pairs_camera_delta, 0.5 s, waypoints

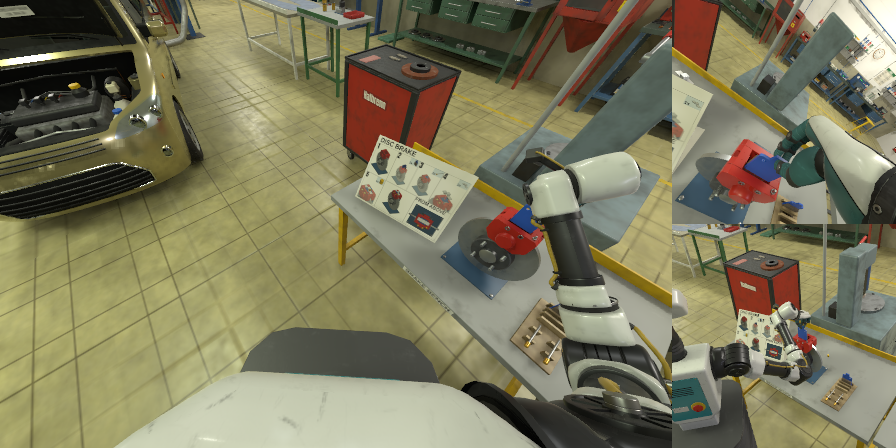R 534 -47 577, 10 51 85, 78 -58 26, 0, tips 15 39 124, 23 54 125, 6 54 125, -10 43 56, -22 42 51. Base. Camera 1553, 0 -59 -81

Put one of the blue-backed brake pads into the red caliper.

position x=-2 y=+21 z=+26 rotation rx=-0.1 ry=-0.1 rz=-0.3 thumb thumb_x=+2 thumb_y=+15 thumb_z=-6 index index_x=-1 index_y=-9 index_z=-3 middle middle_x=-1 middle_y=-8 middle_z=-4 ring ring_x=+0 ring_y=+0 ring_z=+0 little little_x=+0 little_y=+0 little_z=+0 | base forward=+0 left=+0 turn_left=+0.0
